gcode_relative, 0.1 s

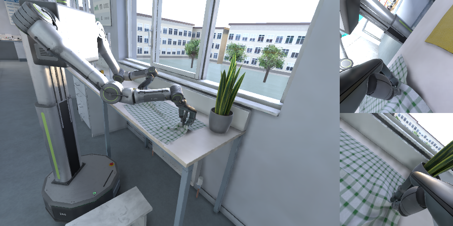R 795 -66 905, 1 1 -100, 71 70 2, 0, tips 15 47 148, 26 58 149, 3 58 149, -14 57 144, -33 60 130. L 446 324 905, 22 -27 -94, 70 71 -4, 0, tips 16 -49 149, 23 -64 151, 4 -60 150, -15 -58 145, -33 -60 130. Camera 738 -1000 1380, -4 91 -41, 99 8 9

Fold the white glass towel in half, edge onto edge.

T1 G91 G1 X-0.1 Y-0.5 Z4.0
T2 G91 G1 X0.5 Y-0.9 Z4.7
